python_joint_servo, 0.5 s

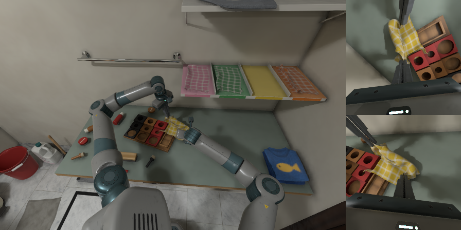R joints 85 -11 -87 90 57 -64 65, 540 359 41, 33 56 -76, 70 -69 -21, 2. L joints 85 78 -66 108 90 -99 -53, 531 513 107, 18 -2 -98, -98 -12 -18, 3. Torso joints 498. Base. Camera 107 -87 834, 44 56 -71, 77 -63 -3
right.servo_j([1.491, -0.194, -1.523, 1.567, 0.996, -1.112, 1.141])
right.gripper.move(0.002)
left.servo_j([1.477, 1.355, -1.146, 1.888, 1.578, -1.725, -0.925])
left.gripper.move(0.003)
torso.move(0.498)
base.move(0.000, 0.000, 0.000)

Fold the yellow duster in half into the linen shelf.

right.gripper.move(0.001)
left.servo_j([1.485, 1.376, -1.133, 1.934, 1.583, -1.726, -0.900])
left.gripper.move(0.001)
